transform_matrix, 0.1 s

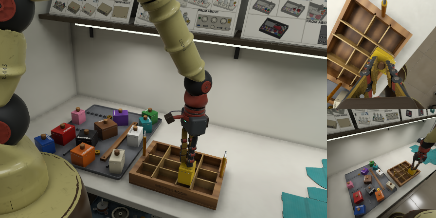R 528 -130 1005, 0 0 -100, -47 -88 0, 18. Base. Camera -55 -549 1545, 65 61 -45, 71 -70 6
matrix: 0.882 -0.471 0.002 0.528 -0.471 -0.882 -0.002 -0.130 0.003 0.001 -1.000 1.005; gripper: 0.018
base: 0.000 0.000 0.000

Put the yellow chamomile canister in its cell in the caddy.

matrix: 0.878 -0.479 0.001 0.529 -0.479 -0.878 -0.002 -0.129 0.002 0.001 -1.000 1.003; gripper: 0.000
